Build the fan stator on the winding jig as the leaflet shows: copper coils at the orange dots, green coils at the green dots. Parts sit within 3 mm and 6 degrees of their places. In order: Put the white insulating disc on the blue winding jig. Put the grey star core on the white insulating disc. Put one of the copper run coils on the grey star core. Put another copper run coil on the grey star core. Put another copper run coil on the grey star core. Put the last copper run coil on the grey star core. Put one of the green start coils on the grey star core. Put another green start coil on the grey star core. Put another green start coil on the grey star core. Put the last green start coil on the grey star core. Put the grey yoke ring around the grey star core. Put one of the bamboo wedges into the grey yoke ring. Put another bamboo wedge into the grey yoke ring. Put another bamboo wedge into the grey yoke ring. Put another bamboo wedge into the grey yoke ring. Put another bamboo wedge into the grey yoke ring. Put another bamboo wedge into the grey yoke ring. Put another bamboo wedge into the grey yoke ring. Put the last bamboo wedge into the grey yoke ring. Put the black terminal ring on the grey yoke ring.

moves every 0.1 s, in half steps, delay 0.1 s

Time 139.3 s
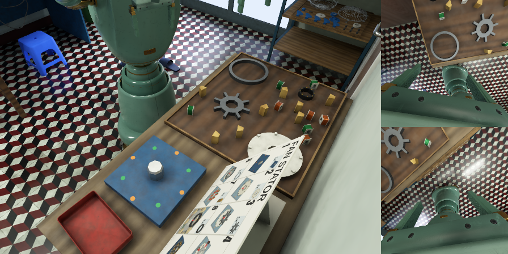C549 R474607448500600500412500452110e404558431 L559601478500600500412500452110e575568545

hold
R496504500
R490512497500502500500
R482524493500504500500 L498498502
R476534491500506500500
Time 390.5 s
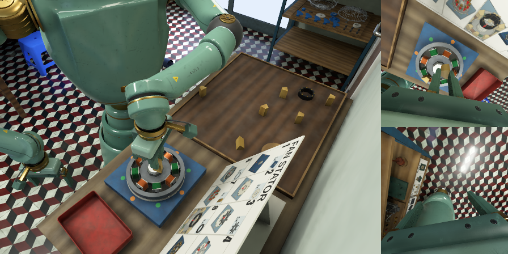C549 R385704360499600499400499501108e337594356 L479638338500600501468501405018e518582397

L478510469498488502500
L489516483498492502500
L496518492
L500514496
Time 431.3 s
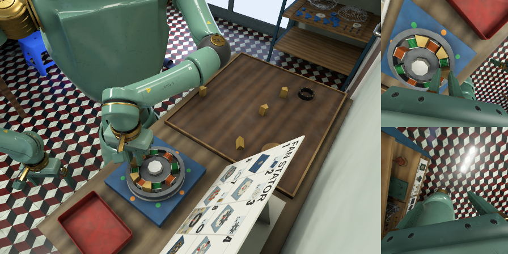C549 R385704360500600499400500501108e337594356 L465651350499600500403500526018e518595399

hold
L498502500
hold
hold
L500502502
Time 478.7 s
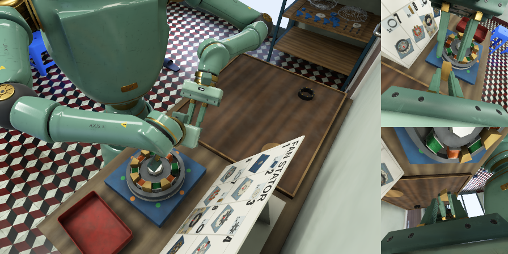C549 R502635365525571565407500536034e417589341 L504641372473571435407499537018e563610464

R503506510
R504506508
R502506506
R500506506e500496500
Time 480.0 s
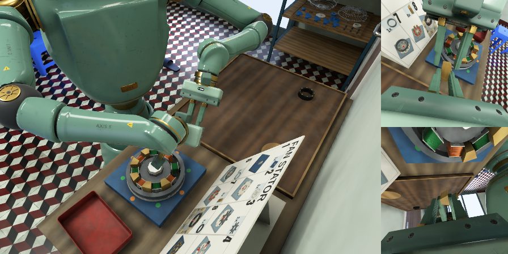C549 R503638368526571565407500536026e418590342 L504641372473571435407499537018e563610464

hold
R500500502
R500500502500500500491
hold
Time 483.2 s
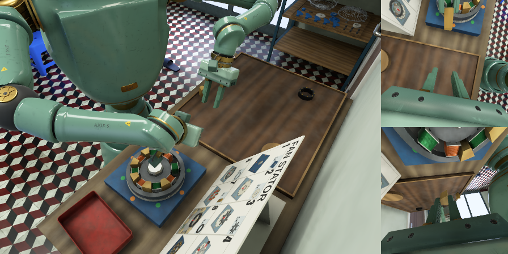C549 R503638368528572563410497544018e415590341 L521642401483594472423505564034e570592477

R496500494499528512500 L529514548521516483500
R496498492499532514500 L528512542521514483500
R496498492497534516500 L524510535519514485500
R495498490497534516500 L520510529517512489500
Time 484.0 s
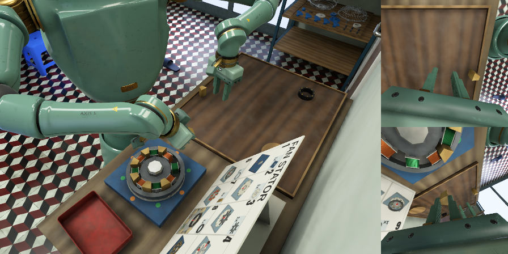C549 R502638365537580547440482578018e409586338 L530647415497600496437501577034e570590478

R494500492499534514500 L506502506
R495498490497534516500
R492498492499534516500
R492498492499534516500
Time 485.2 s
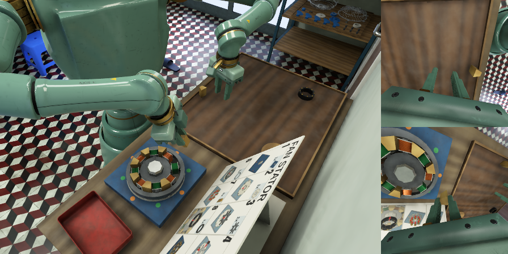C549 R497638359531594517516477596018e410575338 L531647416499600499438500578034e570590478

R490496491499534516500
R490498491499534516500
R490498491497534516500
R490498491497534516500
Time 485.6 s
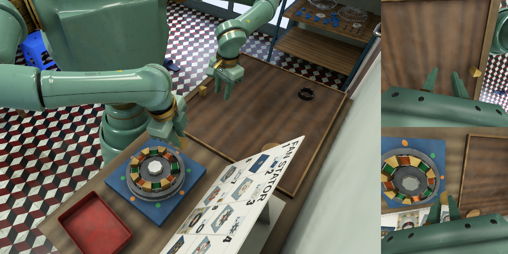C549 R495638357522597508545482587018e414571339 L531647416499600499438500578034e570590478

R490496493499534516500
R490496493499534516500
R490496493499532516500
R490498493499530514500
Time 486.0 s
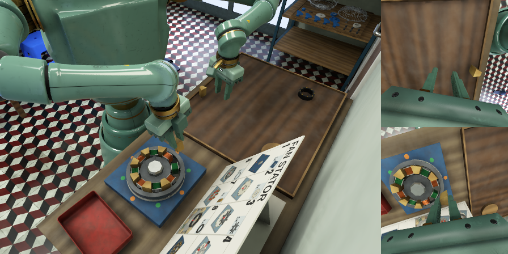C549 R494637356513599504565488575018e417569340 L531647416499600499438500578034e570590478

R490498493497526512500
R492498496497524512500
R494500498499522510500
R496506500500516508500
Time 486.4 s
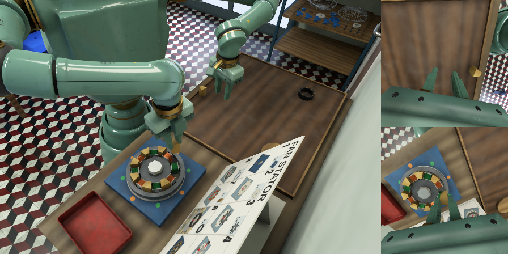C549 R492637355503600501581497559018e421567342 L531647416499600499438500578034e570590478

R496514498500510506500
R498522498500506502500
R498524500
R500520500
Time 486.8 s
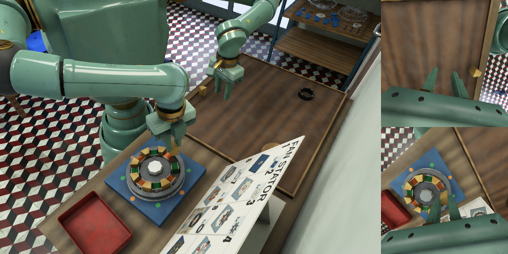C549 R491640354500600501585500553018e422568343 L531647416499600499438500578034e570590478

R500512502
hold
hold
hold
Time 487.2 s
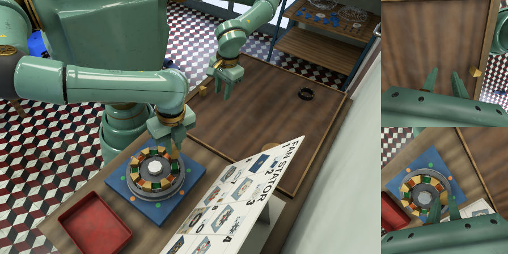C549 R491643354500600500585500553018e422570343 L531647416499600499438500578034e570590478

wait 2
R498500498
R498502498
R498504498
R498504498
R496504498
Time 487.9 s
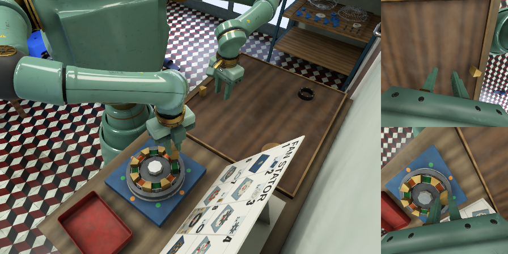C549 R491643354500600500585500553018e422570343 L531647416499600499438500578034e570590478

hold
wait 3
R500500500
R500502502
R500504502
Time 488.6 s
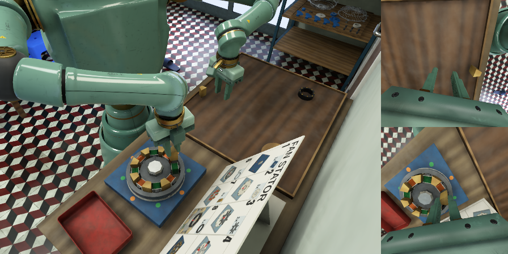C549 R491644353500600500585500553018e422571342 L531647416499600499438500578034e570590478

R500504502
R500504500
R500506500
R500506500
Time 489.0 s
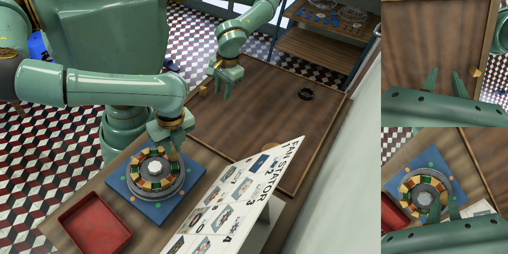C549 R491645354500600500585500553018e422571343 L531647416499600499438500578034e570590478

R500506500
R500504500
R500504500
R500504502
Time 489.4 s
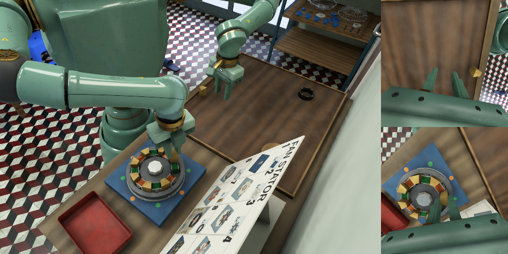C549 R491646353500600500585500553018e422572343 L531647416499600499438500578034e570590478

R498504502
R498506500
R500508500
R500510502
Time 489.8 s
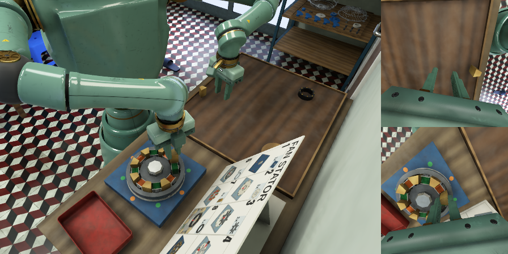C549 R491648353500600500585500553018e422573343 L531647416499600499438500578034e570590478

R498510502
R498510502
R498510502
R500508500
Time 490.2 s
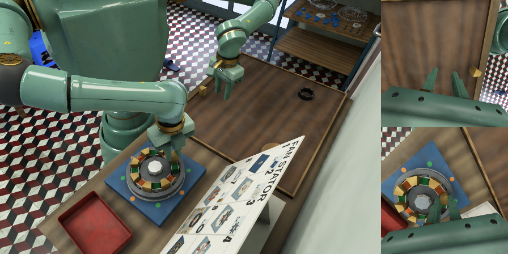C549 R491650354500600500585500553018e422575343 L531647416499600499438500578034e570590478

R502506500
R500506500
R500504500
R500504500
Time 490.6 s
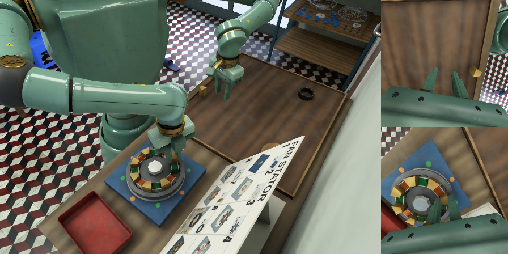C549 R491652354500600500585500553018e423575343 L531647416499600499438500578034e570590478

hold
R498502500
R498502500
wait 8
R500502500500500502515
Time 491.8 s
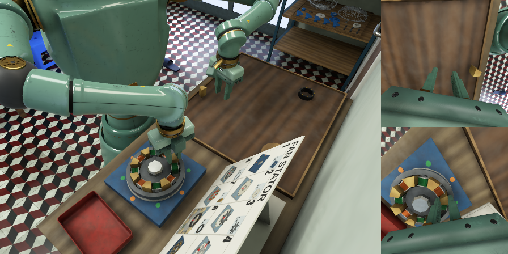C549 R491652353500600500585499553018e423576343 L531647416499600499438500578034e570590478

R500502500500500502509
R498502502500500500500
R498500502
hold
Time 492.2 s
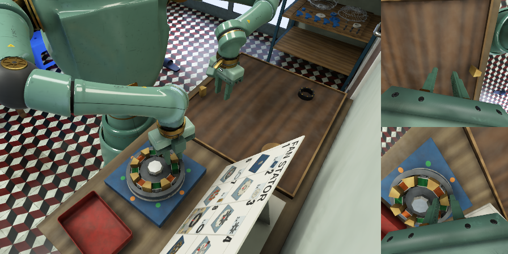C549 R491653354500600501585500553027e423576343 L531647416499600499438500578034e570590478

hold
R500498500
R500494500
R500490500
R500488502
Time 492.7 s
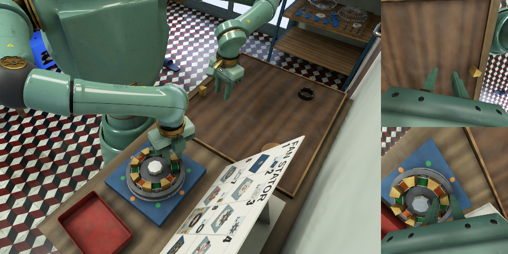C549 R491652353500600501585500553027e423576343 L531647416499600499438500578034e570590478

R500484502
R502480502
R500480500
R498482500
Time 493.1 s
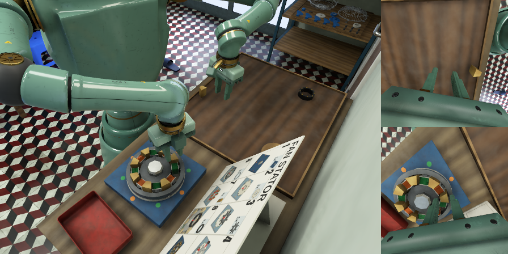C549 R491649354500600501585500553027e423574343 L531647416499600499438500578034e570590478

R498486500
R498492502
hold
hold
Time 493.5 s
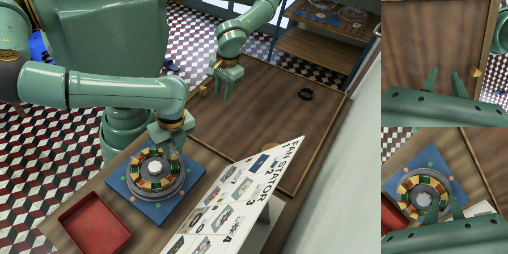C549 R491647354500600501585500553027e422572343 L531647416499600499438500578034e570590478

hold
R500496500
R500488500 L500500502
R500480502e500478506 Le496492502
R500474502e499468510 Le494486502
R500466502e499464512 L498500500e492480502
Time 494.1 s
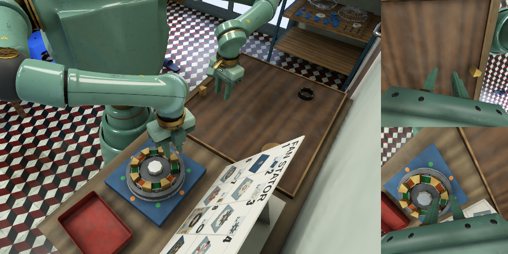C549 R491644354500600501585500553027e422570343 L531648416499600499438500578034e570590478

R498466502e499466512 Le492480502
R500460500e497460512 Le490478503
R500460500e499460512 Le490478503
R500460500e499460512 Le490478503
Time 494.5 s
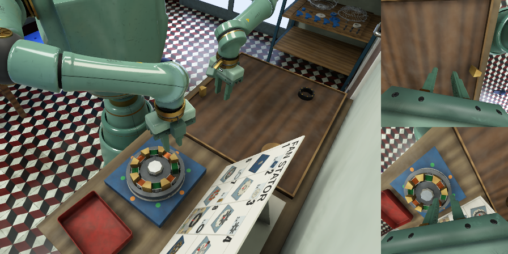C549 R491637354500600501585500553027e422562346 L531648416499600499438500578034e568585478

R498464502e499462510 Le492478504
R498468500e498466508 L500498502e492480504
R500472500e500472508 Le494484502
R500478500e500478506 Le494488502
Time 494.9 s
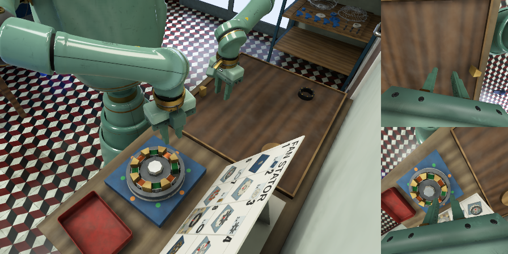C549 R491629354500600501585500553027e422554348 L531648417499600499438500578034e566581479

R500486500
R500494500
hold
L500496500
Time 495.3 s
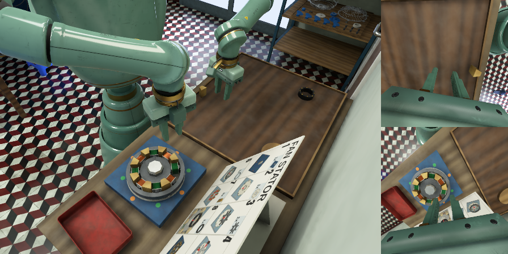C549 R491626354500600501585500553027e422551349 L531648417499600499438500578034e565579479

hold
hold
R490498499
R478498499
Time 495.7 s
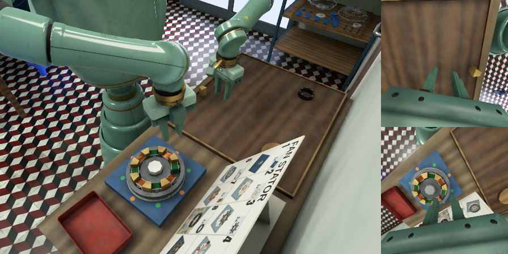C549 R491626354500600501585500553027e422551349 L531647417499600499438500578034e566579479

R464498500
R450498499
R436500496
R422502494
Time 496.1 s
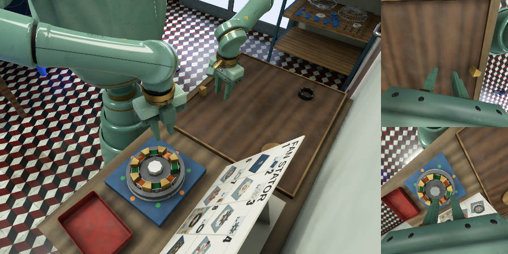C549 R483626353500600500585500553027e412550344 L531647417499600499438500578034e566579479

R410502491
R402502493
R398502494
R396502494
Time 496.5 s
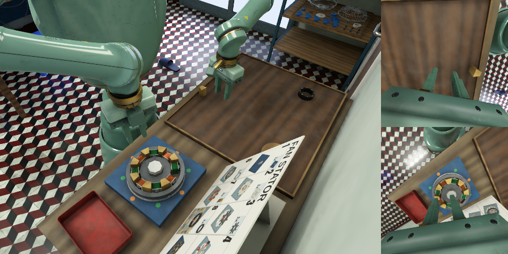C549 R466627352501600500585499553027e398548341 L531647417499600499438500578034e566579479

R396502492
R396504492
R394504494
R394502496500500502505
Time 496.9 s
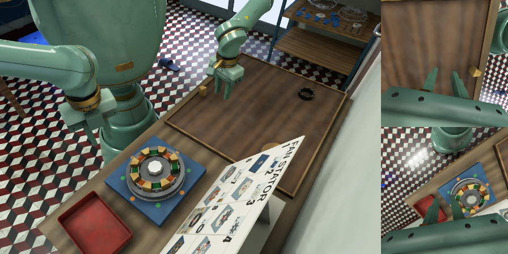C549 R442627350501600500585499553027e372547341 L531647417499600499438500578034e566579479

R392504496e398494528
R394512500500500502503
R400520502
R403528507502500502509
